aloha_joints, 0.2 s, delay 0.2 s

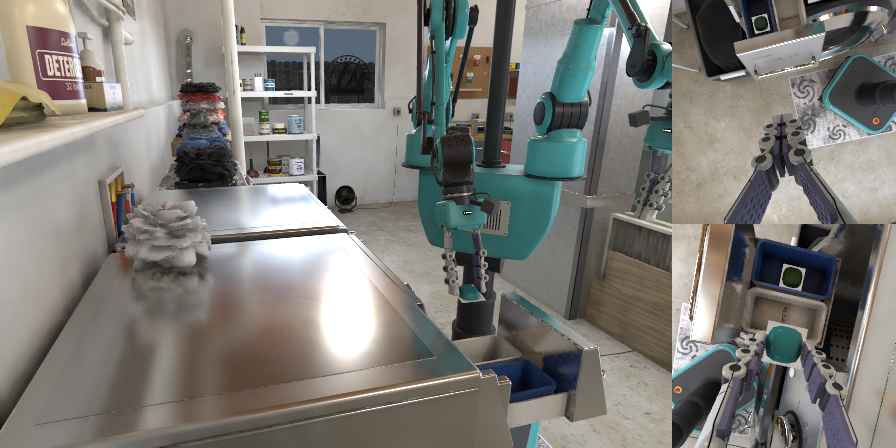R joints -23 50 149 7 73 -22, 588 94 1028, 22 21 -95, 70 -71 0, 43. L joints 31 20 135 15 86 -77, 467 367 1181, 18 -18 -97, -71 -71 0, 0. Torso joints 380. Camera 1401 271 1385, -83 -48 -28, -50 87 0
[0.545, 0.345, 2.352, 0.256, 1.506, -1.341, 0.00, -0.408, 0.881, 2.594, 0.115, 1.277, -0.391, 0.37, 0.380]

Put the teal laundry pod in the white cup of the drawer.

[0.546, 0.345, 2.352, 0.257, 1.506, -1.341, 0.00, -0.413, 0.916, 2.610, 0.114, 1.277, -0.385, 0.33, 0.380]
